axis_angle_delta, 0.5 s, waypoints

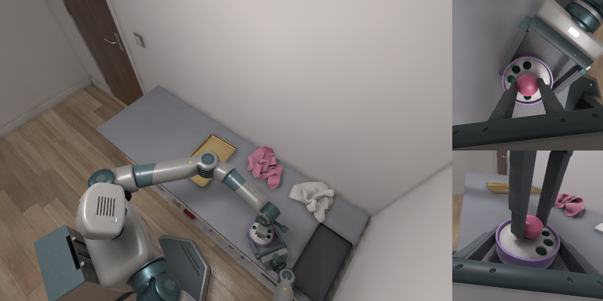R 565 -221 27, 25 92 -31, 96 -26 0, 123. L 562 -232 67, 0 0 -100, -88 -47 0, 47. Base. Camera 234 -412 1283, 32 46 -83, 81 -58 -1

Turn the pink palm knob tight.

right position: 0.0 0.1 0.1; rotation: -0.28 0.60 0.75 0.7; gripper: 11.2
left position: -0.1 0.0 0.0; rotation: 0.00 0.00 -1.00 62.8; gripper: 4.4
base: 0.0 0.0 0.0
